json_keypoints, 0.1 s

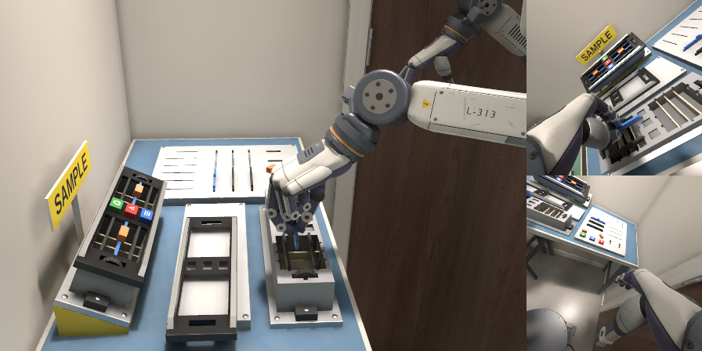R 332 44 138, -21 3 -98, 71 69 -13, 96, tips 15 -12 123, 21 106 124, 4 106 125, -13 107 122, -28 104 102. L 148 543 82, 1 2 -100, -51 -86 -2, 0, tips 15 -39 124, 24 -53 125, 6 -54 125, -10 -42 56, -22 -42 51. Base. Camera -352 943 470, 74 -51 -44, -56 -83 1
{"right": {"points": [356.5, 40.7, 255.0, 290.6, 3.8, 145.2, 373.2, 83.7, 129.9], "thumb": [15.0, -12.0, 123.1], "index": [21.1, 105.7, 124.2], "middle": [4.0, 106.3, 125.3], "ring": [-12.5, 106.7, 121.6], "little": [-28.1, 104.4, 102.2]}, "left": {"points": [147.2, 541.3, 202.5, 143.1, 534.9, 82.3, 153.3, 552.0, 82.7], "thumb": [14.6, -39.0, 123.9], "index": [23.6, -53.1, 125.3], "middle": [5.9, -53.8, 124.7], "ring": [-10.4, -42.1, 56.0], "little": [-22.1, -42.3, 50.9]}, "base": [0.0, 0.0, 0.000]}

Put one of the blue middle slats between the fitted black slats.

{"right": {"points": [356.9, 40.8, 255.3, 291.1, 3.8, 145.5, 373.7, 83.8, 130.3]}, "left": {"points": [126.3, 546.0, 190.5, 122.0, 539.4, 70.3, 132.2, 556.6, 70.7], "thumb": [16.1, -49.4, 120.6], "index": [22.0, -46.3, 122.7], "middle": [5.9, -49.4, 122.0], "ring": [-10.6, -42.3, 55.9], "little": [-21.7, -42.3, 50.7]}, "base": [0.1, 0.0, 0.000]}
